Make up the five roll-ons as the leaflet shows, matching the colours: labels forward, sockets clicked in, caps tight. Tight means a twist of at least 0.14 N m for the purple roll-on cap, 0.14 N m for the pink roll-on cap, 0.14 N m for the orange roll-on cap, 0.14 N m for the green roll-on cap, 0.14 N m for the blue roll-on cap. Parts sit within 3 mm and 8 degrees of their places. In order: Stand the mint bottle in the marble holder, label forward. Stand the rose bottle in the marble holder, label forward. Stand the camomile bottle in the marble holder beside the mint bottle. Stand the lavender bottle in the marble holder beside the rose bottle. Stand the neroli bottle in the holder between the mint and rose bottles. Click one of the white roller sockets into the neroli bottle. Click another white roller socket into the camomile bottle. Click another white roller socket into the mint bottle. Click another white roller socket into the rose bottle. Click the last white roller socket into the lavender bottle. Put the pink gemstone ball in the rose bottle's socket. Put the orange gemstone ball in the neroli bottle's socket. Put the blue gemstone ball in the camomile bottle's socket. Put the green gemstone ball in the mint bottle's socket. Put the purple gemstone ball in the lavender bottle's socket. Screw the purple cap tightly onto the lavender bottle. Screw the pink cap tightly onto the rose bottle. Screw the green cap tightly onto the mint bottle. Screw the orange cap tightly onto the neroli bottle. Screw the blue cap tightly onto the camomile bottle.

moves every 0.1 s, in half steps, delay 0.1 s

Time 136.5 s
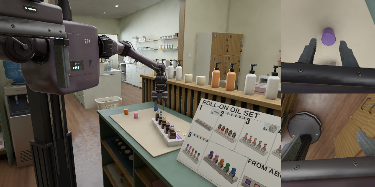C514 R458518316500600500457500410110e387447337 L534605560500600500598500480045e470498565

L500542500
L497526499
L496510500
L496502500
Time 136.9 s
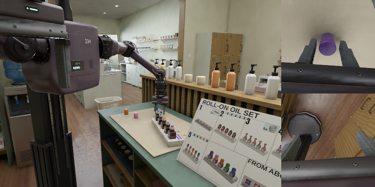C514 R458518316500600500457500410110e387447337 L534615560500600500598500480045e476498564

hold
hold
L499498498500500500477
hold
hold
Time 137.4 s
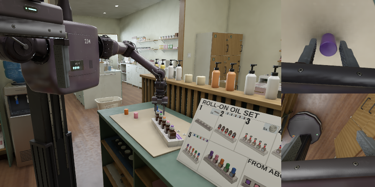C514 R458518316500600500457500410110e386447337 L534615560500600500598500480045e476498563

hold
hold
hold
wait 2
L497472499
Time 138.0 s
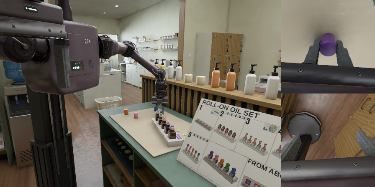C514 R458518316500600500457500410110e386447337 L534615560500600500598500480030e476498563

L498442494502498499500
L498420484500492500500e463502510
L499410470500486500500
L500412451500478500500
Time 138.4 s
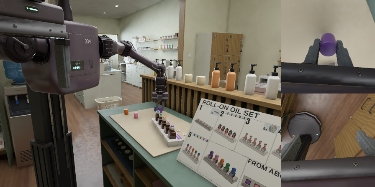C514 R458518316500600500457500410110e386447337 L534604559500600500598500483030e470498565

L501424433500470500500
L506446416500462500500e518494497
Re502496499 L505466403499456503500e538488492
L503482398499452503500
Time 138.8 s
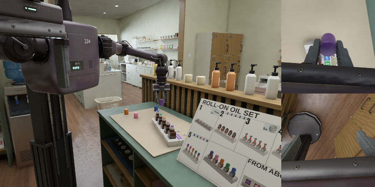C514 R458518316500600500457500410110e387447337 L535588545501600500600499505030e468497566

L502494396500452500500
L505496397499452498500
L502498396498452501500
L503498398498452501500
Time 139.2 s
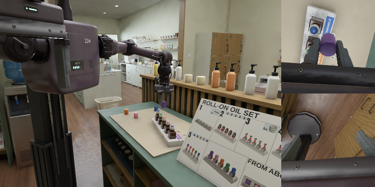C514 R458518316500600500457500410110e386446337 L536586522500600501591499541030e478497563

L505500397500450500500
L504500395500450500500
L505500397499452498500
L503498398497452499500
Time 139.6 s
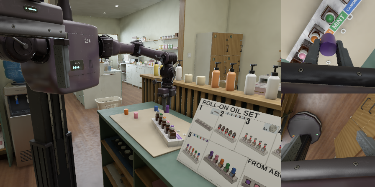C514 R458518316500600500457500410110e386446337 L537586499500600501570500571030e494498554

L503498398498452501500e569504436
L503500400500452500500e571492425
Re508500499 L505500403500454500500e563478421
L502500424500462500500e548476436
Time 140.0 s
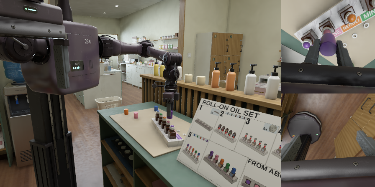C514 R458518316500600500457500410110e386447338 L538586476500600500540500592030e509499540

L501500448499474498500e530486451
L499500475497486499500e513498478
hold
hold
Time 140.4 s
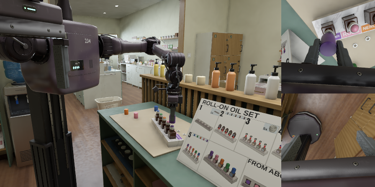C514 R458518315500600500457500410110e386447337 L539587463500600500520500598030e516495529

hold
hold
hold
hold
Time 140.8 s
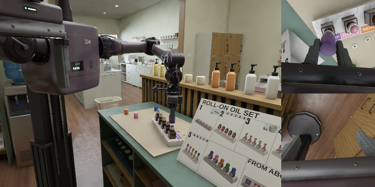C514 R458518316500600500457500410110e386447338 L539587463500600500519500598030e516496530

L499498503
hold
hold
hold
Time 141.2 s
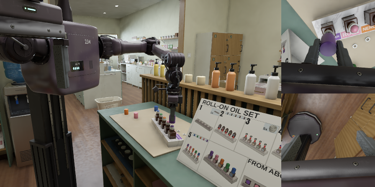C514 R458518316500600500457500410110e386447338 L539587463500600500519500598030e516496530

hold
L499508503500484500500
L499518503500470500500
L499522503500476500500
L501520502500488500500
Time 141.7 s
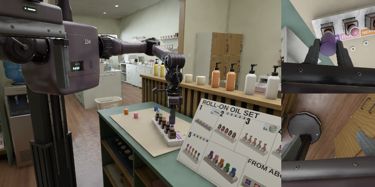C514 R458518316500600500457500410110e386447338 L539589464500600500508500600030e516497530

L498522501
L498526501
L498528501
L498524501
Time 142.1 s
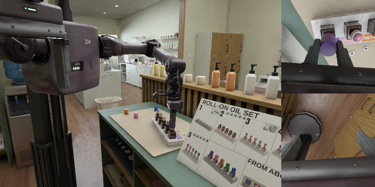C514 R458518316500600500457500410110e386447338 L539594464500600500503500600030e517499528

L498514501
hold
hold
hold
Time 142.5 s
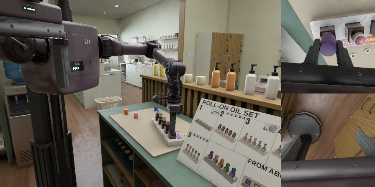C514 R458518316500600500457500410110e386447338 L539597463500600500503500600030e517500528

L499504503500526500500
L499504503500556500500
L499504503500578500500e505488491
L497504503500590500500
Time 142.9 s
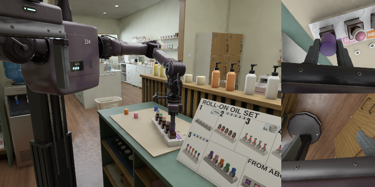C514 R458518316500600500457500410110e386447338 L539597463500600500523500597030e517500528

L499504503500596500500
L499504503500598500500
L499504503500600500500e505488491
L499504503501600497500
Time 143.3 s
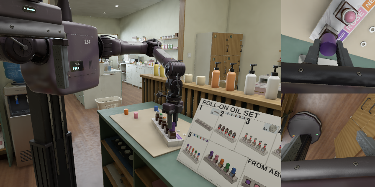C514 R458518316500600500457500410110e386447338 L539597463500600500581500558030e517498527

L500504504501598497500
L500504504500598500500
L500504504500598500500e505486490
L500504504501598497500
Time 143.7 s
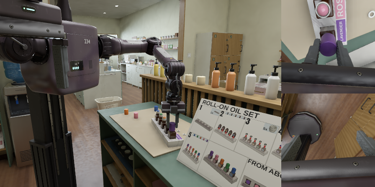C514 R458518316500600500457500410110e386447337 L539597463500600500599500487030e518495526

L501502504501598497500
L501502504500598500500
L501502504500598500500
L501502502499600498500
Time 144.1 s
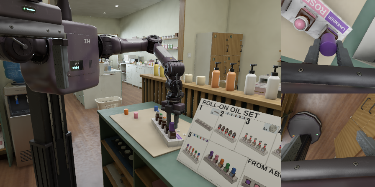C514 R458518316500600500457500410110e386447337 L539597463499600500564500423030e518493525

L501502502499600498500
L501502502499594498500e501504497
L501502502499580498500e500514500
L501502502499560498500
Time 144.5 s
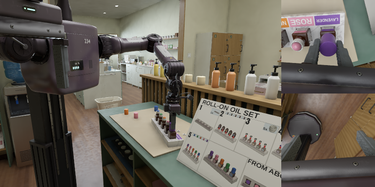C514 R458518316500600500457500410110e386447337 L539597463499600500495500400030e518492524

L501502502499532498500
hold
L501502502499502498500
hold
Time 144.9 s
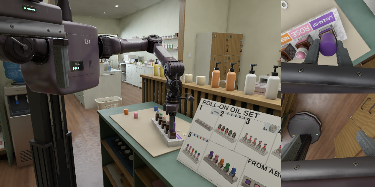C514 R458518316500600500457500410110e386447338 L539598464500600500468500405030e518492525

L503502501500500500514
L503502501500500500509
hold
L501502502
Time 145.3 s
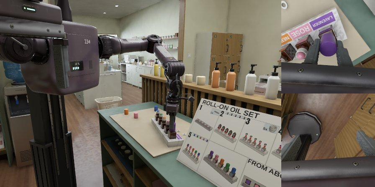C514 R458518316500600500457500410110e386447338 L539597463499600500468500405030e518492525

hold
hold
L496498501499496498500
L496498501499472498500
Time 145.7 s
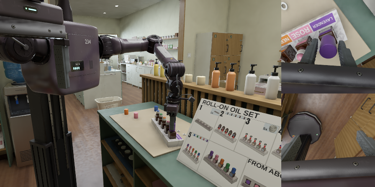C514 R458518316500600500457500410110e386447338 L540598463500600500468500405039e518493525

L496498501500444500500
L499498503500420500500
L501500502500404500500
L501500502500398500500e501510502
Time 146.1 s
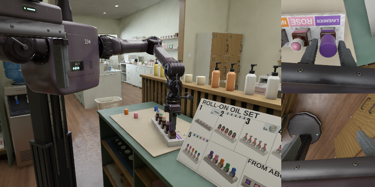C514 R458518316500600500457500410110e386447338 L539598464500600500516500401039e518494526

L498498501500398500500
L496498501500398500500
L496500501500398500500e502510499
L498500501500398500500
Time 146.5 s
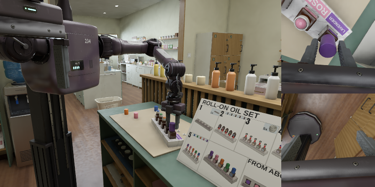C514 R458518316500600500457500410110e386447337 L539598464500600500576500434039e517497527

L500498500500398500500
L499498503500398500500
L499500503500398500500e500506500
L498500501500396500500
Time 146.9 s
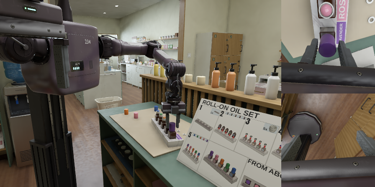C514 R458518316500600500457500410110e386447338 L539598464500600500599500517039e517500528

L498498501500396500500
L497498503500398500500
L499500503500402500500
L498500501500418500500e502506495
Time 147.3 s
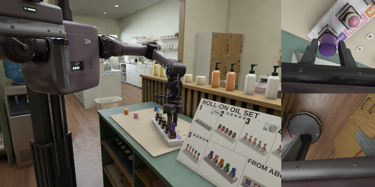C514 R458518316500600500457500410110e386447337 L539598464500600500564500577039e516502528

L498498501500438500483
L498498501500466500500
hold
hold
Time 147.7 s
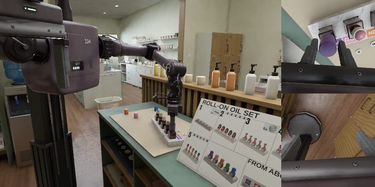C514 R458518316500600500457500410110e386447337 L539598464500600500522500598033e516503528

hold
hold
L498498501500504500500
L498498501500528500490
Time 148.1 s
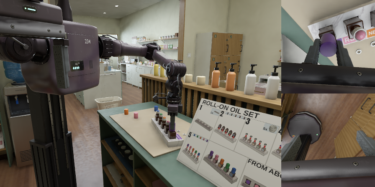C514 R458518316500600500457500410110e386447337 L539598464500600500522500597030e516503528

L498500501499556498500
L498500501499580498500e503488497
L499500503500596500500
L499500503500602500500
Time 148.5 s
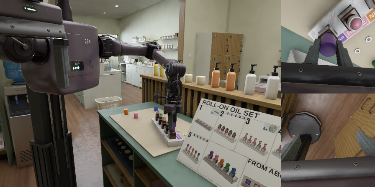C514 R458518316500600500457500410110e386447337 L539598463500600500565500576030e517502528

L499500503500602500500
L499500503500602500500e506488489
L499500503500602500500
L500500504502604499500
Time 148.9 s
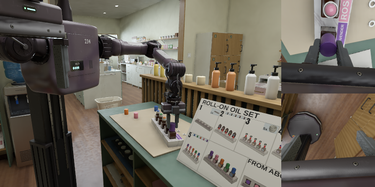C514 R458518316500600500457500410110e386447337 L539598463500600500600500507030e517500528

L500500504502604499500
L500500504500602500500e505486491
L500500504500602500500
L499500503501602497500
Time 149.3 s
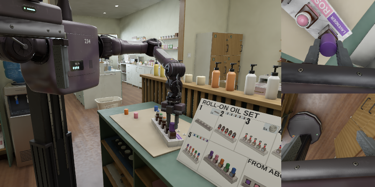C514 R458518316500600500457500410110e386447337 L539598463499600500575500434030e517497527

L499500503501602497500
L501500502500604500500e506486487
L501500502500600500500
L501500502499582498500
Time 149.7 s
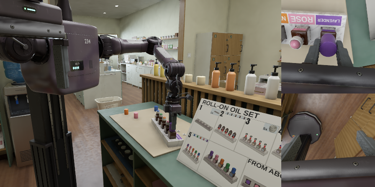C514 R458518316500600500457500410110e386447337 L539598463499600500515500401030e518495526

L499500503501562497500
L499500503502534499500
hold
L501500502500502500500
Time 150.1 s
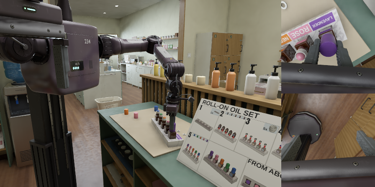C514 R458518316500600500457500410110e386447337 L539598463500600500468500405030e518493525

hold
hold
L499500503501500497514
L499500503501500497509
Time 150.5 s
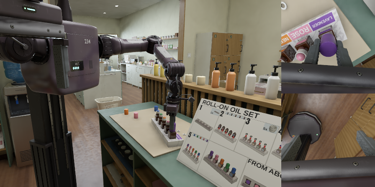C514 R458518316500600500457500410110e386447338 L539598463499600500467500405030e518493525

hold
hold
hold
hold
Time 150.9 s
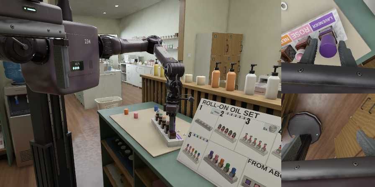C514 R458518316500600500457500410110e386447337 L539598463500600500468500405039e518493525

L498498501500494500500
L498498501500472500500
L498498501500444500500e502504495
L497500503500420500500
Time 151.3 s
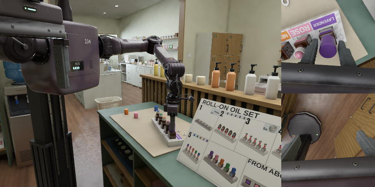C514 R458518316500600500457500410110e386447338 L539598463500600500483500402039e518494525

L499500503500404500500
L499500503500398500500
L498498501499398498500e501510502
L498498501499398498500
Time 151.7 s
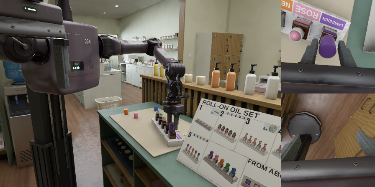C514 R458518316500600500457500410110e386447337 L539598464500600500553500415039e518496526

L498498501500398500500
L499500503500396500500e500510500
L499500503500396500500
L498498501500398500500
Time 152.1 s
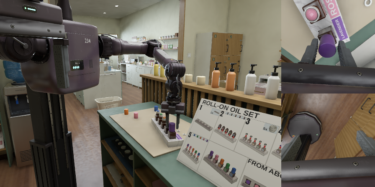C514 R458518316500600500457500410110e386447337 L539598464500600500595500469039e517499527

L498498501500398500500e500510500
L498498501500398500500
L498500501500398500500
L499500503499398498500e500506500
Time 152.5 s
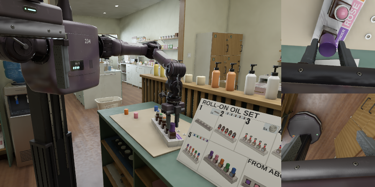C514 R458518316500600500457500410110e386447337 L539598463500600500589500546039e517501528

L499498503499400498500
L498498501498416501500
L498500501498438501483
L496500501500468500500
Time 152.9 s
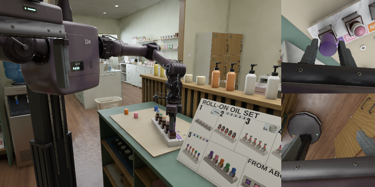C514 R458518316500600500457500410110e386447338 L539598463500600500530500595039e516503529

hold
L498498501500500500500
hold
hold
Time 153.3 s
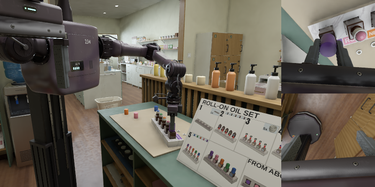C514 R458518316500600500457500410110e386447338 L539598464500600500522500598030e516503529

L498498501500504500500
L498498501500528500490
L499498503500556500500
L499500503500580500500e504488494
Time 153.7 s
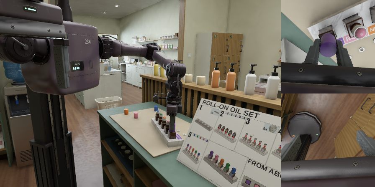C514 R458518316500600500457500410110e386447338 L539598463500600500537500593029e516503528

L499500503500596500500
L499500503500602500500
L499500503502602499500
L499500503502602499500e505488491
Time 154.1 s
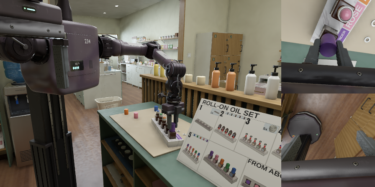C514 R458518316500600500457500410110e386447337 L539598463500600500589500545029e517501528

L500500504500604500500
L500500504500602500500
L500500504501602497500e505486491
L500500504501604497500
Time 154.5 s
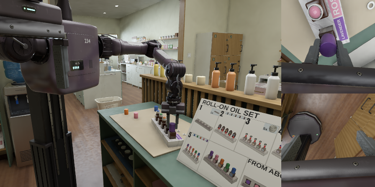C514 R458518316500600500457500410110e386447337 L539598463499600500597501477029e517499527

L501498504502602499500
L501498504502602499500
L501500504499604498500e505482490
L501500502499602498500
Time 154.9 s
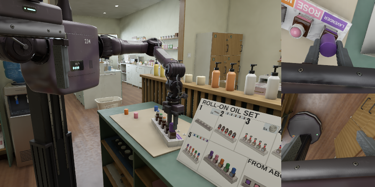C514 R458518316500600500457500410110e386447337 L539599463499600500543500410029e518497526

L501500502501598497500
L501500502499584498500
L501500502499562498500
L501498502499534498500
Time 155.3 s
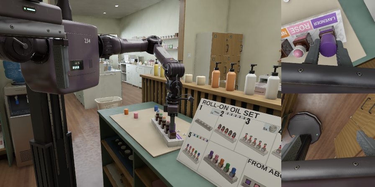C514 R458518316500600500457500410110e386447337 L539599464499600500477500403029e518494525

hold
hold
hold
L501498502501498497515
L500498500501498497510
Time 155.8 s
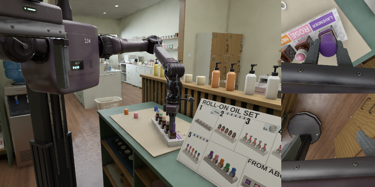C514 R458518316500600500457500410110e386447337 L539599464499600500467499405029e518493525

hold
L501498502500500500500
hold
L498500501
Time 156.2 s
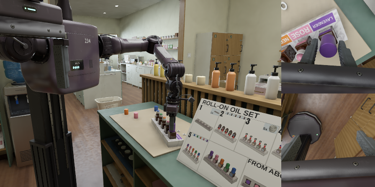C514 R458518316500600500457500410110e386447337 L539599464500600500468500405039e518493525

L498500501499484498500
L498498501499458498500
L496498501500432500500
Re507498502 L496500501500410500500e501508497
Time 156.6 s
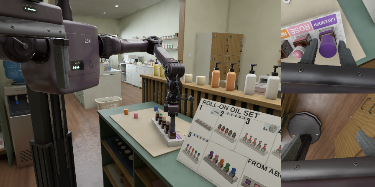C514 R458518316500600500457500410110e386447337 L539598463500600500489500401039e518494525

L499500503500400500500
L501498502500398500500
L499500503500398500500
L498500501500398500500e502508499
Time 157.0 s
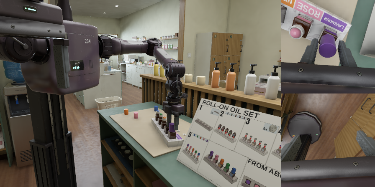C514 R458518316500600500457500410110e386447338 L539599463500600500561500421039e518497526

L498498501500396500500
L498498501500398500500
L497500503500398500500
L499500503500396500500e500506500
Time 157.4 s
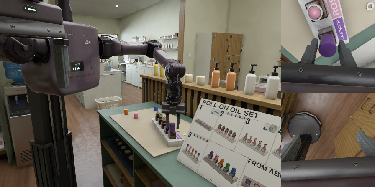C514 R458518316500600500457500410110e386447338 L539599463500600500598500478039e517499527

L498498501500398500500
L498498501500398500500
L498500501500398500500
L498500501500398500500
